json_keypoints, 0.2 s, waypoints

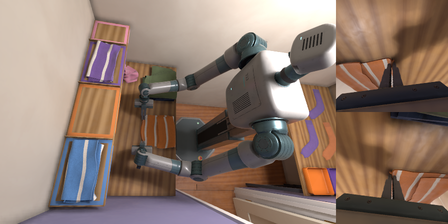R 569 -45 23, -3 47 -88, -100 0 3, 4. L 563 147 22, -3 -47 -88, 100 0 -4, 6. Base. Camera 585 338 1202, -16 -35 -92, -98 -1 17
{"right": {"points": [572.5, -101.0, 128.6, 581.3, -44.9, 22.2, 557.1, -44.9, 23.0]}, "left": {"points": [567.0, 203.1, 128.5, 576.1, 147.1, 22.0, 550.4, 147.0, 23.0]}, "base": [0.0, 0.0, 0.000]}

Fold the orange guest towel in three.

{"right": {"points": [581.3, -105.9, 133.2, 589.6, -50.1, 26.9, 569.6, -50.1, 27.2]}, "left": {"points": [580.2, 197.7, 133.5, 592.4, 141.6, 27.2, 565.5, 141.6, 27.6]}, "base": [0.1, 0.0, 0.000]}
